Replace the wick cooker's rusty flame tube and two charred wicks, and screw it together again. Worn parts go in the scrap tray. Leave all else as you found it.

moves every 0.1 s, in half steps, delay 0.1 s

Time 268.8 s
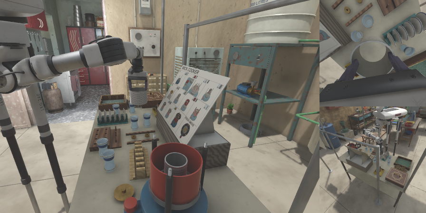C520 R470563492500600500400500510085e459503403

R515416431500506500500
R518424421
R520432416498504501500
R523440413500506500500
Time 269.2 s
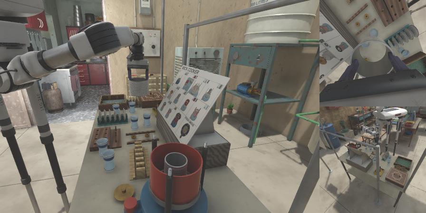C520 R474544474500600500401500514085e456491386

R526444408500506500500
R529448404500506500500
R530454402498506501500
R533460403498506501500
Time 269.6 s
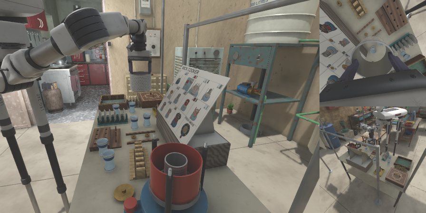C520 R479534457501600501402501518085e452488373

R534464400498506501500
R534468396500506500500
R534470394500506500500
R533472397500506500500
